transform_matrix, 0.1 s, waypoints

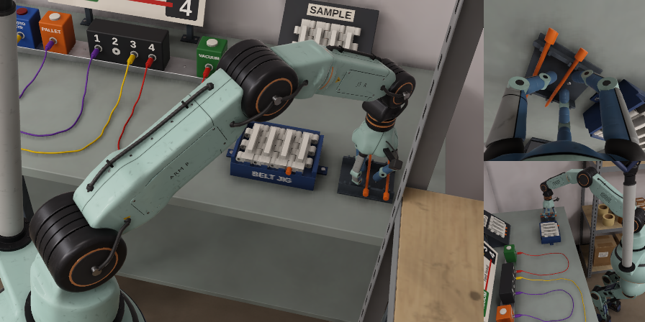R 612 36 33, 0 0 -100, -72 69 0, 28, tips 0 -22 146, 19 11 147, -19 11 146. Base. Camera -173 -670 1054, 39 60 -70, 86 -51 4
matrix: -0.690 -0.724 0.003 0.612 -0.724 0.690 0.004 0.036 -0.005 0.001 -1.000 0.033; gripper: 0.028; thumb: 0.000 -0.022 0.146; index: 0.019 0.011 0.147; middle: -0.019 0.011 0.146
base: 0.000 0.000 0.000

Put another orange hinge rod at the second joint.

gripper: 0.023; thumb: 0.000 -0.017 0.146; index: 0.014 0.008 0.147; middle: -0.014 0.008 0.146
base: -0.001 0.000 0.000
